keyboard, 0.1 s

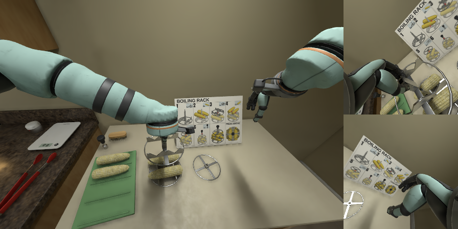R 267 216 304, 0 100 0, 26 0 96, 52, tips 13 7 104, 18 72 105, 3 71 105. L -30 349 312, 0 100 0, 20 0 -98, 14, tips 13 -26 105, 21 -52 105, 5 -52 105. Base. Camera 1447, 0 60 80, 100 0 0

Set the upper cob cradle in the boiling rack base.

L> f6 w1 x14
